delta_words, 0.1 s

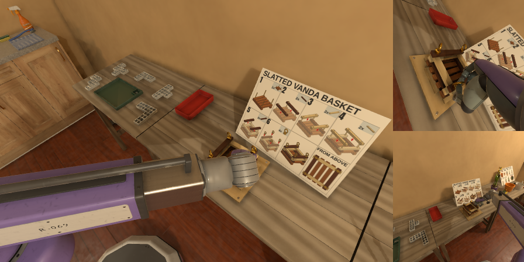R 53 608 358, -1 100 0, 19 0 98, 0, tips 16 39 103, 21 49 100, 6 35 84, -9 31 76, -18 32 67. Base. Camera 1485, -10 73 68, 99 14 0

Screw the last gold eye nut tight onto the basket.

R left 1 near 1 cw 22 tipright 1t504517489i503489491m500498496r500499496l502499496 B500500500
